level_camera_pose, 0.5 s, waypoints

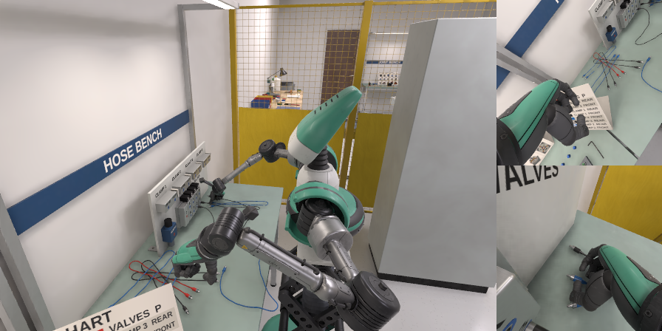R -228 878 1464, -36 93 6, 16 0 99, 10, tips 17 29 106, 18 65 108, 7 43 74, -10 40 66, -21 39 59. L -116 506 500, 0 100 0, 81 0 -59, 10, tips 17 -29 107, 18 -65 108, 6 -44 74, -10 -40 66, -21 -39 60. Base. Camera 886, 0 40 92, 100 1 0
R443719616464593506516500599010t500500500i500500500m500500500r500500500l500500500 L471627375500600500581500441010t500500500i500500500m500500500r500500500l500500500 B500500500

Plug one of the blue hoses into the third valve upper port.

R442723616464593506516500599010i500499500 L471626375500600500581500441010t500500499r499500500l500499500
